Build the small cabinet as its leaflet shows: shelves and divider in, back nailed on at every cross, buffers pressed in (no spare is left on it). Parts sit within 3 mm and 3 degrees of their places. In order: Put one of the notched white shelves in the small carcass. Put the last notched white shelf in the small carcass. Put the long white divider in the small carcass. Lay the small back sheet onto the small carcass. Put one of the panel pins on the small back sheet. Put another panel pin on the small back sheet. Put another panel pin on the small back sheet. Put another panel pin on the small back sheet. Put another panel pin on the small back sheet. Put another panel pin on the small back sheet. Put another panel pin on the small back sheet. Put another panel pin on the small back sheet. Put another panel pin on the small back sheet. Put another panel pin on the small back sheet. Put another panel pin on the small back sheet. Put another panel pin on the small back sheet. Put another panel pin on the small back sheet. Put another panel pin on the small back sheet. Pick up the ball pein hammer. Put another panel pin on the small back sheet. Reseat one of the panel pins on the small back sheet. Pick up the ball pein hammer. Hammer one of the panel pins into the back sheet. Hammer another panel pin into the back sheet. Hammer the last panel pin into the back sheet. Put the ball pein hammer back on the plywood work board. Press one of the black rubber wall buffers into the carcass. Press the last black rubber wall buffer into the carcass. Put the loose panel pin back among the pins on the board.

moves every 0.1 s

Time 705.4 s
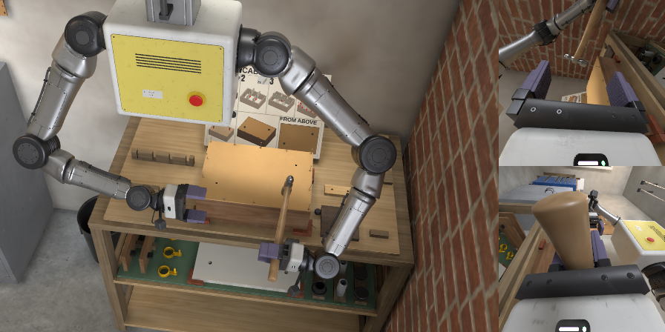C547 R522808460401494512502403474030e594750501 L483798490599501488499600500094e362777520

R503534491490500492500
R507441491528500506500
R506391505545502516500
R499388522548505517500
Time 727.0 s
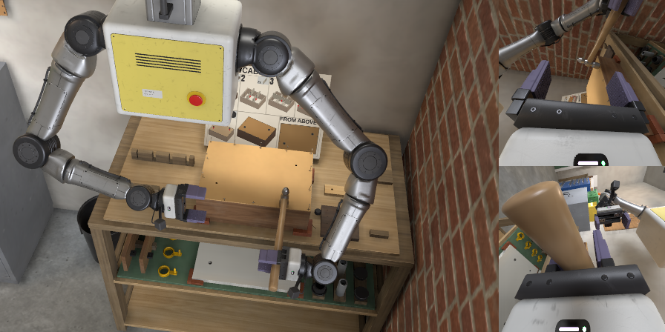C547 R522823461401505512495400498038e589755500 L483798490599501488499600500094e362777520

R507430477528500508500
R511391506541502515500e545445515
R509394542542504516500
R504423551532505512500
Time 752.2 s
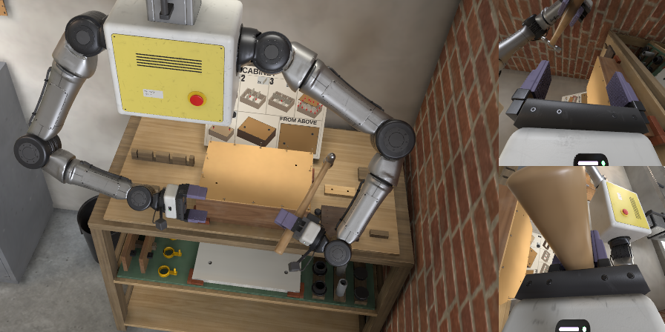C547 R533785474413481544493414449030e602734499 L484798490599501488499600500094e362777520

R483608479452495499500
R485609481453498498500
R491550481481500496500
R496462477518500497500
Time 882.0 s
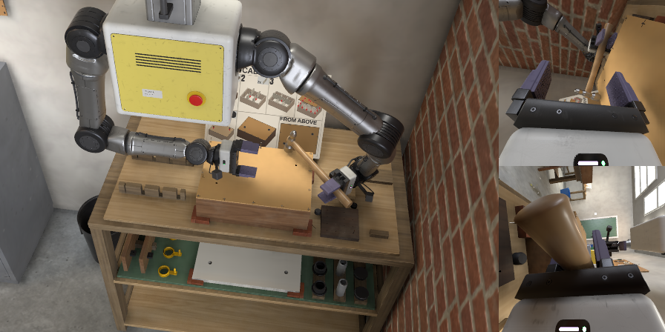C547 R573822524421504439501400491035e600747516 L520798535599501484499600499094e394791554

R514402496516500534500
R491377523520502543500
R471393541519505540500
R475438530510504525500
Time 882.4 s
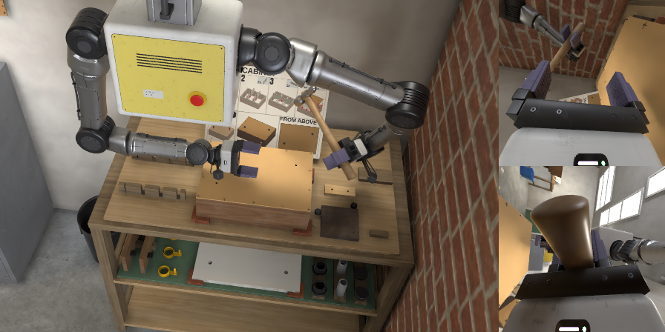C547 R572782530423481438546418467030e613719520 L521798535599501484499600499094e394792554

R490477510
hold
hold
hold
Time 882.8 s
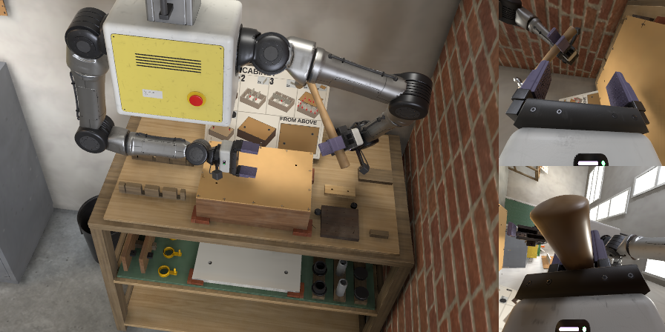C547 R569776532424475440552422466030e614716521 L520798535599501483499600499094e394792554

R506547491494497482500
R512595480485494463500
R510623474478496453500
R509620477480498454500
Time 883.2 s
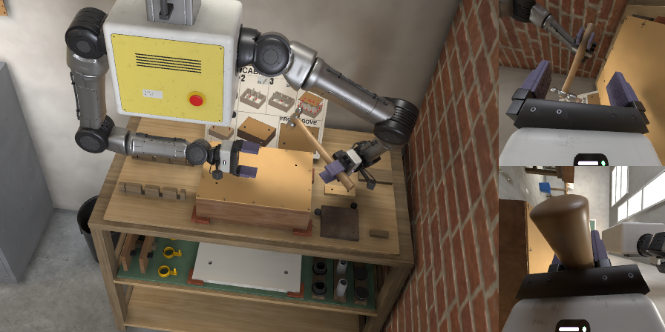C547 R573807526421494439515402489030e606738515 L520798535599501483499600499094e394792554

R515548482495500482500
R522450484513499519500e520458494
R510388502520500539500
R483377531522504545500
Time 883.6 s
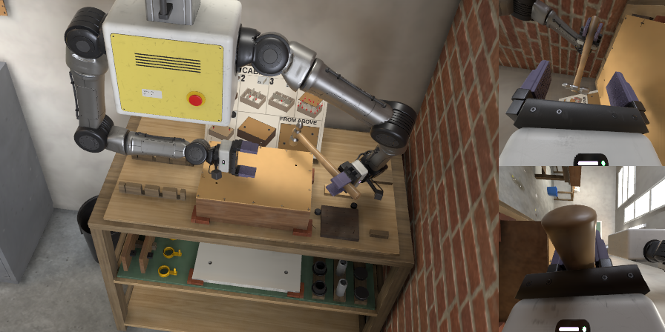C547 R578800521422492438525405481031e609730515 L520798535599501483499600499094e394792554

R468406542517505537500
R478452525508503520500
R494486505
hold
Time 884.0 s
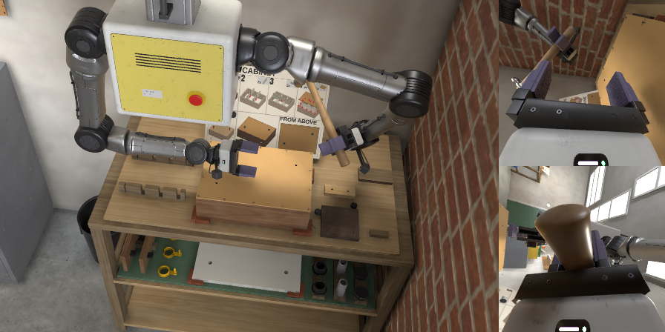C547 R570776531424476440551421467031e614715522 L520798535599501483499600499094e394792554

hold
hold
R499499500503500502500
R499499500
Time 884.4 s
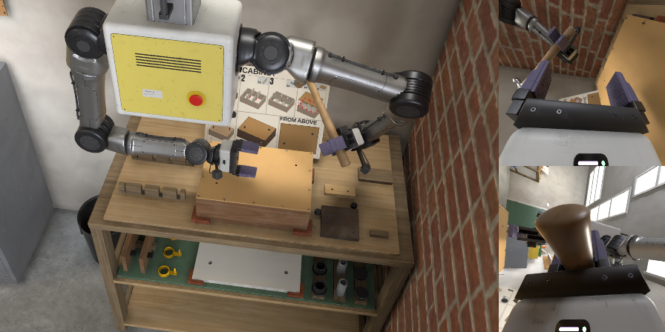C547 R570776532424476440551421467031e614716522 L520798535599501483499600499094e394792554

hold
hold
hold
R508547489493497481500
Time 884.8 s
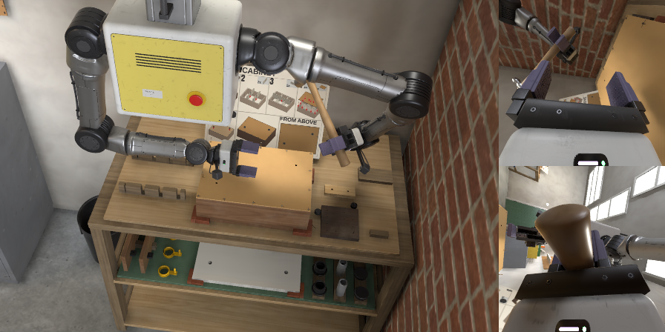C547 R570776532424475440552421467031e614716522 L520798535599501483499600499094e394792554

R515595478484494462500
R513625473476496451500
R509616477480498454500
R514534483498500487500
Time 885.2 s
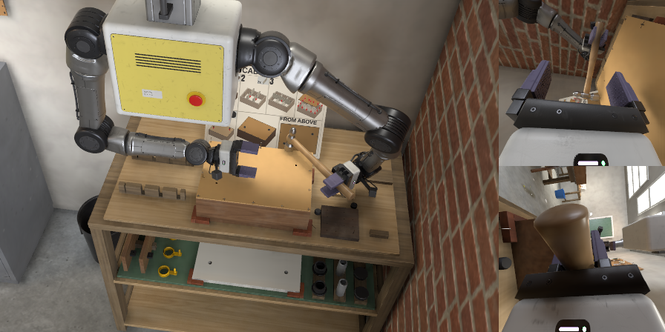C547 R574818523421502439500400497034e602744515 L520798535599501483499600499094e394792554

R520438489515499523500e523451497
R506387510521501542500
R481388535522504546500
R474429535514504532500
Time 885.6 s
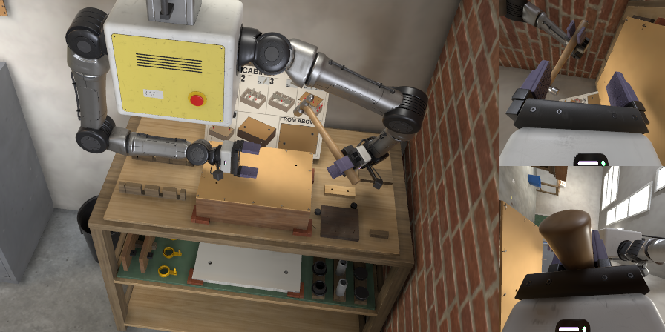C547 R577791524422487439535409476031e612722518 L521797535599500483499600499094e394791554

R486470516506502515500
hold
hold
R505541492493497482500
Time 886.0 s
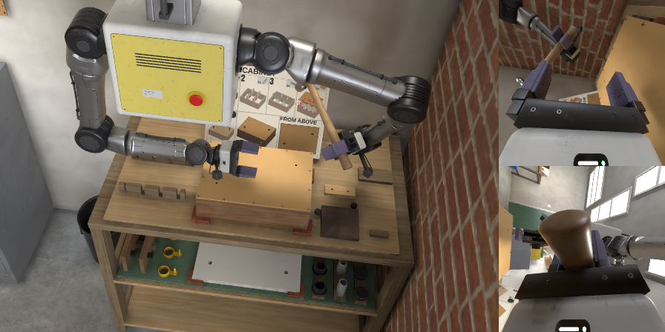C547 R572779530424476440551420469031e613718520 L520798535599501483499600499094e394791554

R509586483484494463500
R506615477476496450500
R505605480481499455500
R511525487500500490500
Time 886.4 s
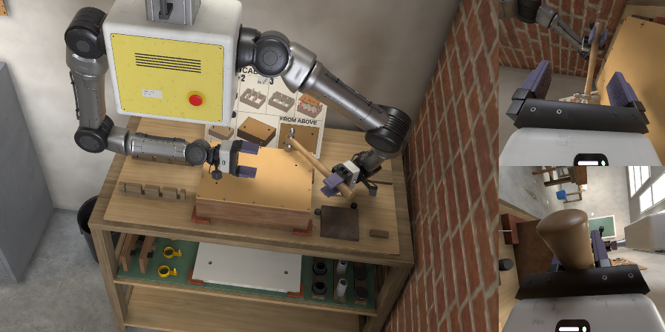C547 R574813524421499438503400498031e603743515 L520798535599501483499600499094e394791554

R515437493516500526500
R504389510522501544500
R485390529523505546500
R481430527515504531500
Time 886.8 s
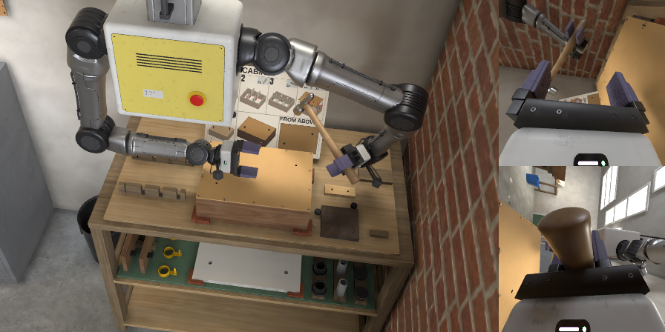C547 R575785526423482439542414472031e613720519 L521798535599500483499600499094e394791554

R490471512
hold
hold
R500499501503500502500
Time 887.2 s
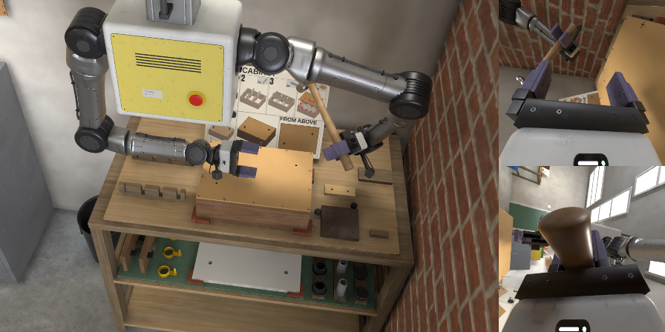C547 R572778529424476439550419469031e614716521 L520798535599501483499600499094e394791554

hold
B500503500
B500513500
B500528500
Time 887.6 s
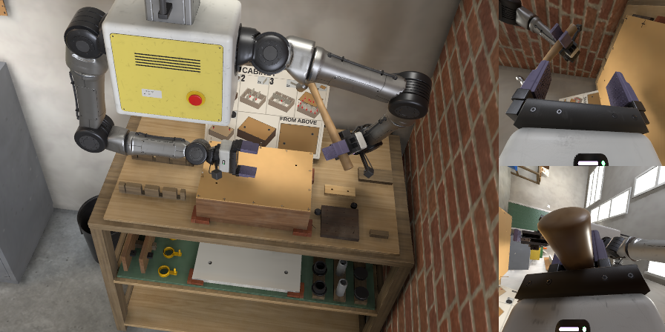C547 R571777529424476439551420468031e612716522 L520797535599500483499600499094e392791554

B500543500
B500555500
R498500501502500501500 B499561500
R499500501 B499564500
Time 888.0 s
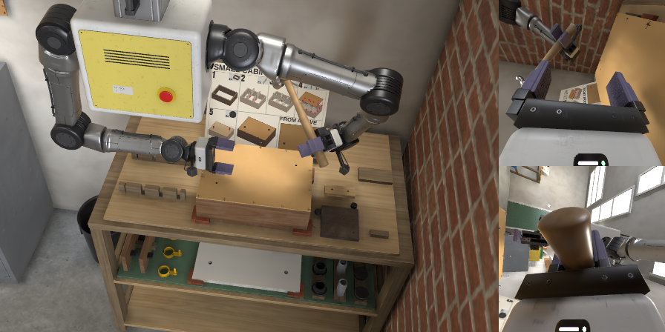C547 R550778532424476439551420468031e592716524 L498798538599501483499600499094e372791557

B500562500
R500500500 B501556500
B500546500
B499534500
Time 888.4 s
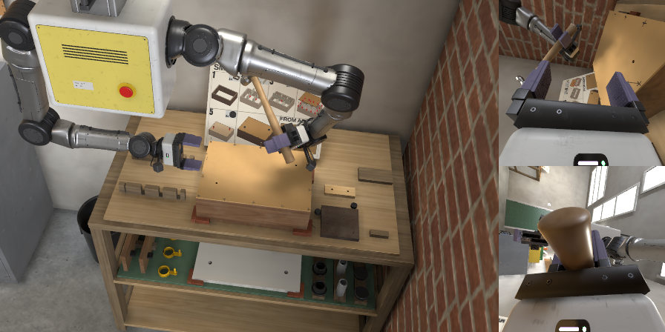C547 R527778535424476439551420469031e569716526 L474798541599501484499600500094e349791559

B500519500
hold
hold
hold
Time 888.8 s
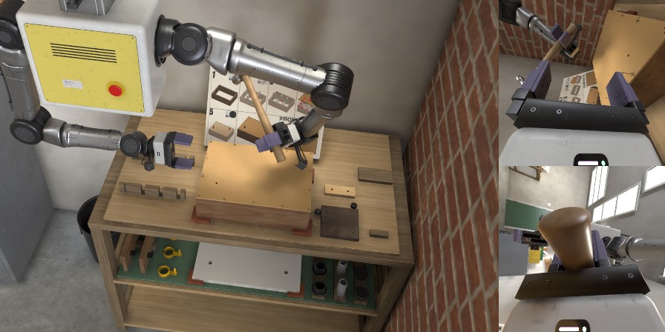C547 R523778535424476439551420469031e564716527 L471798541599501484499600499094e344791560

hold
hold
hold
hold
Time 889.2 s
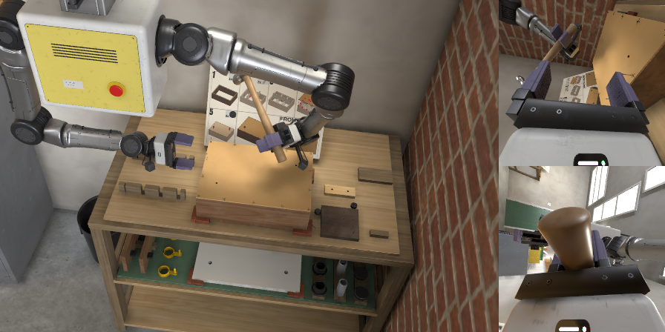C547 R523778535424476439551420469031e564716527 L471798541599501483499600499094e344791560

hold
hold
hold
L491500502500501500500
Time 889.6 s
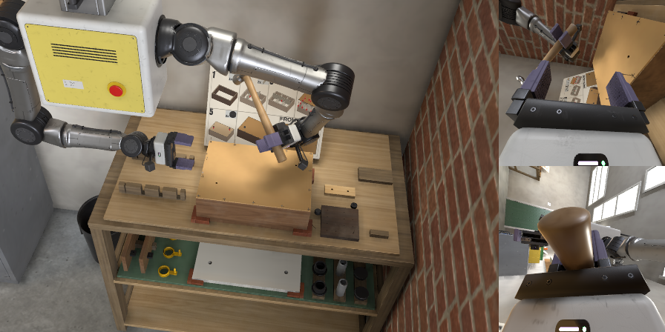C547 R523778535424476440551420469031e564716527 L470798541599501483499600499094e344791560

R499499499 L480500504500502500500
R491501495503503500500 L466502508500503500500
R482504489504507500500 L459503509500504500500
R473507483504511499500 L456502509500505500500
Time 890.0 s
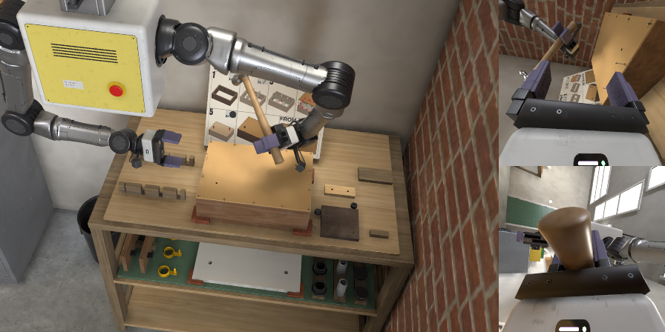C547 R520778533422477442549420467031e564715527 L461798543598501480499600499094e334788569

R467508479505513498500 L456501509500505500500
R464508476505514497500 L456501509500505500500
R464508476506515497500 L455501509500505500500
R464508476506515497500 L455501509500505499500
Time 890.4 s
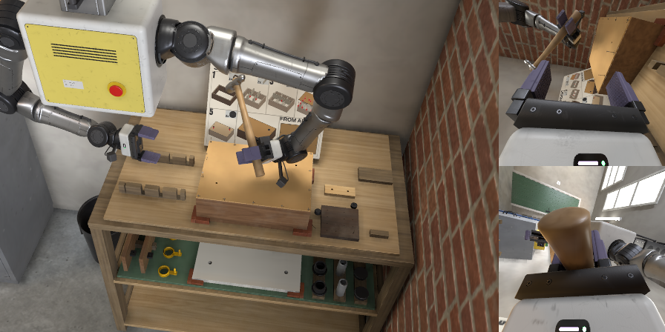C547 R505782524411482459538420454031e564713525 L440799547596501473499600500094e320779584

R464508476505515497500 L455502510500505499500
R464508477505515497500 L455502510500505500500
R464509477505515497500e496509487 L455502510500505500500
R464509476505514497500 L455502509500505500500
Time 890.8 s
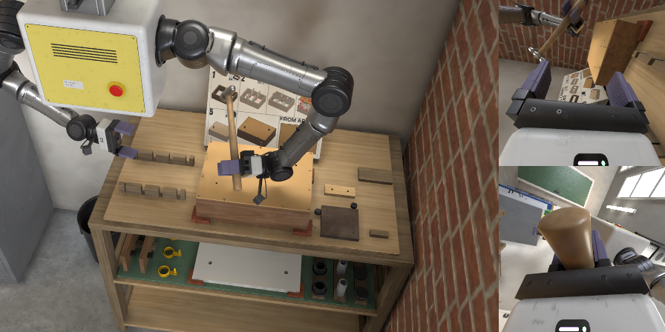C547 R492785515404486475525420445031e563715520 L424799551595501468499600499094e310767599

R464508476505514497500e494512485 L456502509500505499500
R465507476505515497500 L455502509500505499500
R466508477505515496500 L455502509500505500500e478469509
R466509476505514496500e488515477 L455502509500505500500e472471498
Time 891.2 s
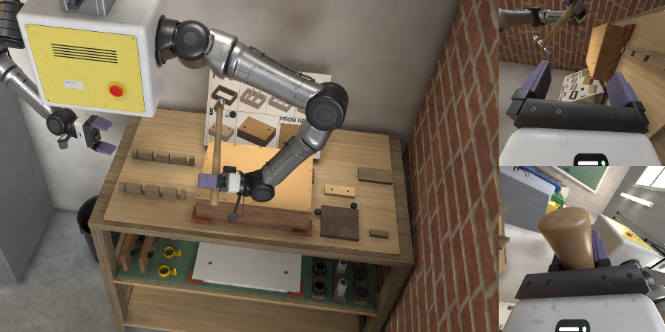C547 R476789505400491498508422438031e559721511 L403800556592501461499600500094e301753606

R465508476505514496500 L456501508500505500500e471474492
R465508477505514496500e484518475 L464502507500504500500e476480491
R465508476504514496500e482518474 L475501505500503500500e483487492
R466509479505514496500e479519474 L488501502
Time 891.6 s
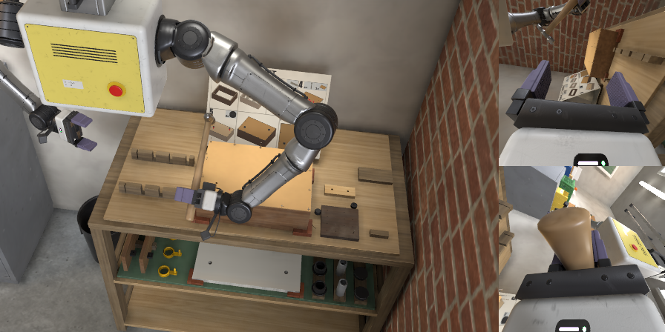C547 R461793495402495519491425435031e552729500 L388800559590501456499600500094e291745603

R466511486505514496500
R466517497504514496500
R467522506504514496500
R473520510504511496500
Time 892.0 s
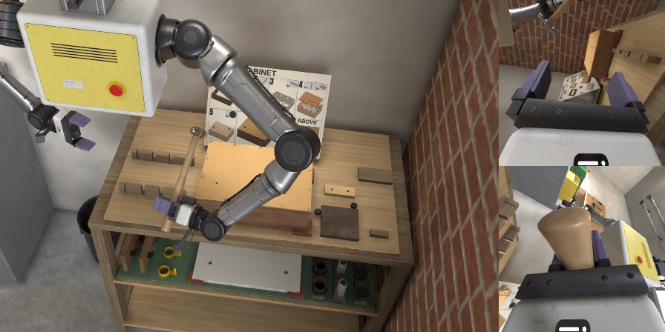C547 R447799493408498538475428436031e540738488 L387801559589501455499600500094e291744603

R481514508503507497500
R492507505502504498500
hold
R500499500502500498500
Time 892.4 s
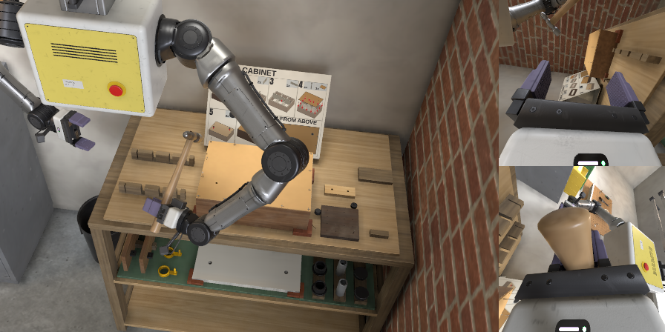C547 R442803495411498545470429437031e534742484 L387801559590501455499600500094e291744603

hold
R500499500502500497500
hold
hold
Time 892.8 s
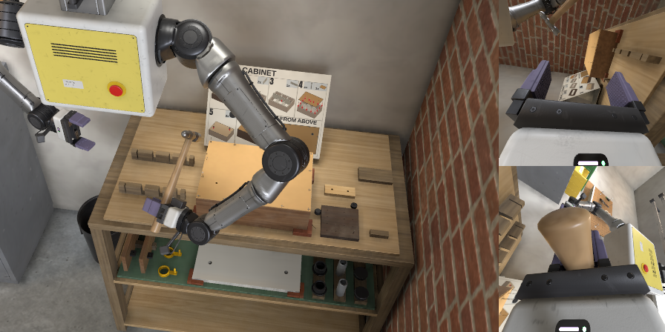C547 R442803495410500545469429437031e534741484 L387801559590501455499600500094e291744603

hold
R500500500501500498500
R500507499491500503500
R501518498472500513500
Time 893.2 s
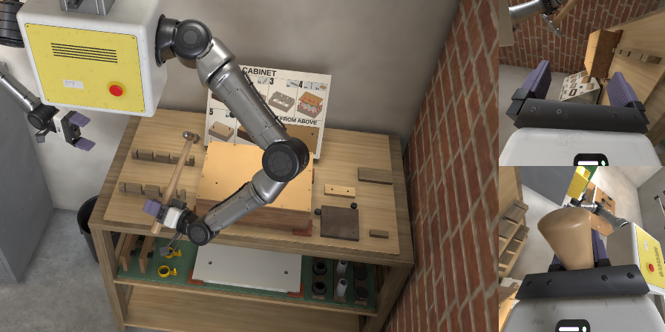C547 R442805495411501545472421445031e534741484 L387801559590501455499600500094e291744603

R501529498457500521500
R499534497450500524500
R499520496473499513500
R499492495515499492500
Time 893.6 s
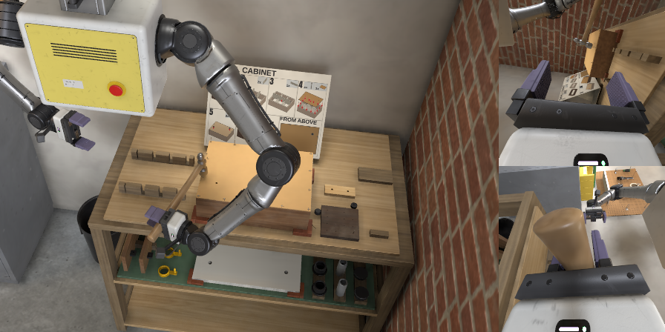C547 R442815494410500544494401487031e531752490 L387801559590501455499600500094e291744603

R501462498538500480500
R502438506549500476500
R503442510540500480500
R502469507521500490500
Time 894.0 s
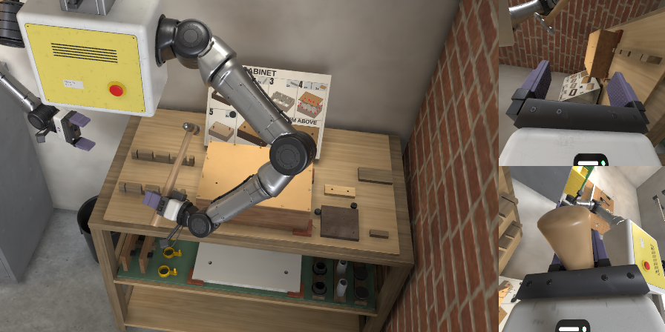C547 R442794496410501544468429437031e538736485 L387801559590501455499600500094e291744603

hold
hold
R500500500
R500513499491500504500
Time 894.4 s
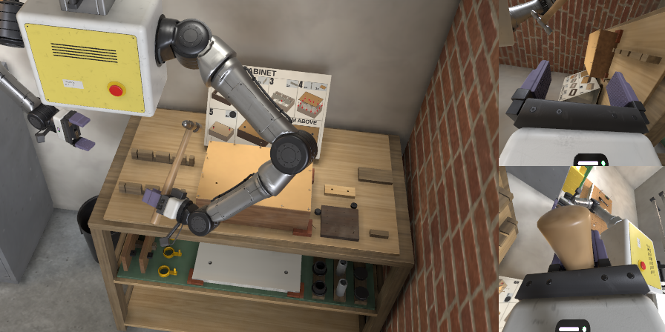C547 R442794496411500545469428438031e539735485 L387801559590501455499600500094e291744603

R498538497473500513500
R497560495457500521500
R497569494450499524500
R498539493472499512500
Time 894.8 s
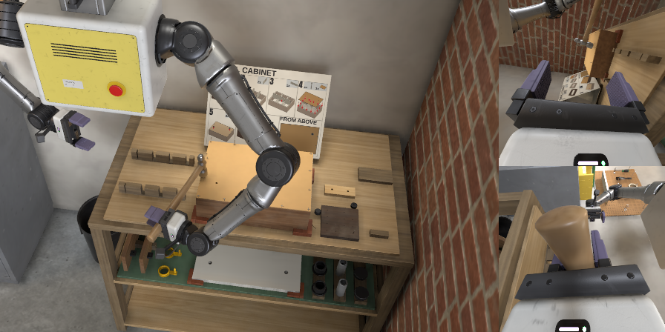C547 R442818494411499545496401490034e531752490 L387801559590501455499600500094e291744603

R498485492514499491500
R501428498539501487500
R506386511554504496500
R507393518547505503500e535462512
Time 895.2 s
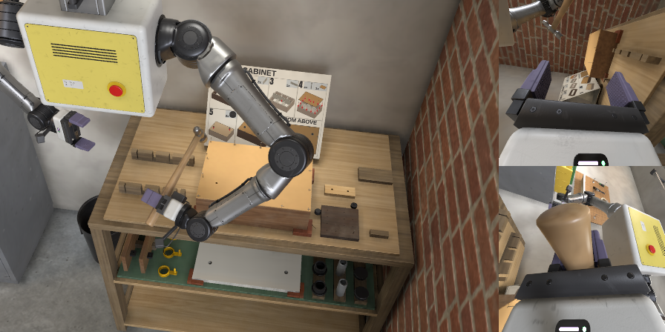C547 R442793494411489544485416448031e538740487 L387801559590501455499600500094e291744603

R505441512525503504500
R501483504
R499497499
hold
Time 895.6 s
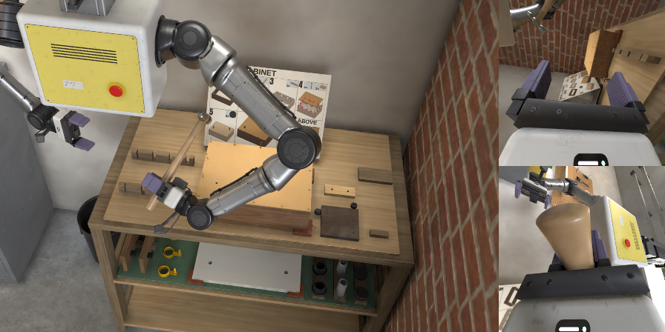C547 R443778497413475543487427433031e543736490 L387801559590501455499600500094e290744603

R499525499491498498500
R497570495471495499500
R495609492452495499500
R495626490445497498500
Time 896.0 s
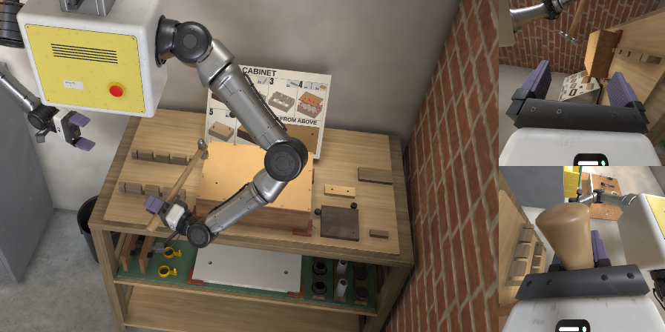C547 R442803495411491545493406466031e535747490 L387801559590501455499600500094e291744603

R497574490
R500474488516500495500
R505398495541501499500
R510375515553504500500
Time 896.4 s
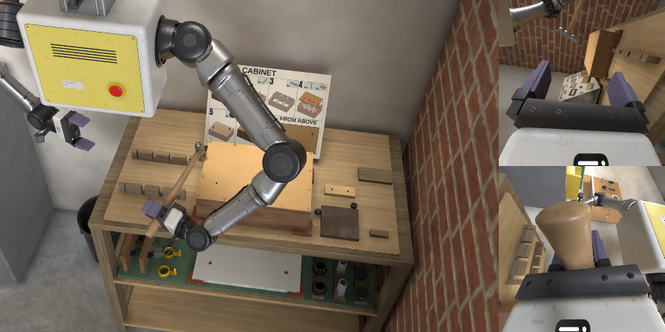C547 R442797492411489545489411456031e534747489 L387801559590501455499600500094e290744603

R509403525544506499500
R505449517524504500500
R501485504
hold
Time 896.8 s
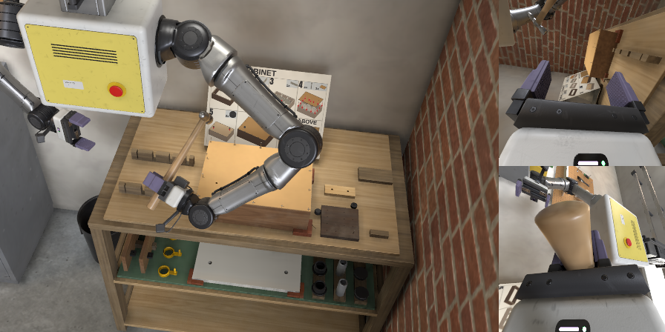C547 R444778498413476544486427433031e543736491 L387801559590501455499600500094e290744603

hold
R498546496482496498500
R495594491460494499500
R493627489445495500500
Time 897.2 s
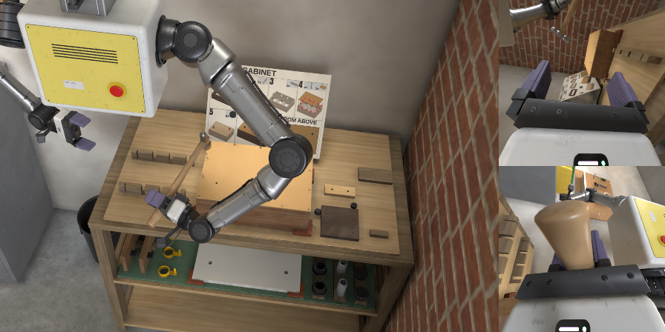C547 R443802496411490545493406466031e538744491 L387801559589501455499600500094e291744603

R493615490451498498500
R497528490491500496500
R501431491530500497500
R508381506550502498500
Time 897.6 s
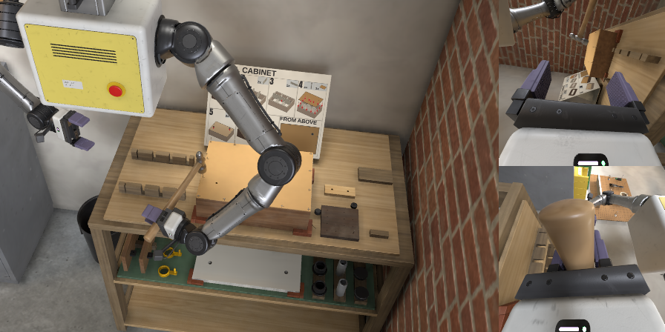C547 R441804492411493545490407465031e532750489 L387801559590501455499600500094e290744603

R511384524552505498500
R508427524535505499500
R503469510
R500494500
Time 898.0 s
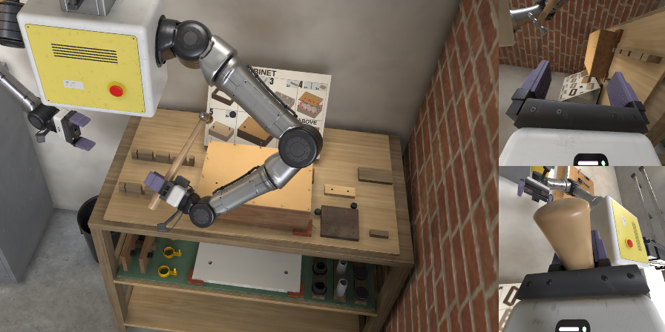C547 R444779499413476543486428432030e543736492 L387801559590501455499600500094e290744603

hold
R500506501499500499500
R498545497482497498500
R495589492461494499500
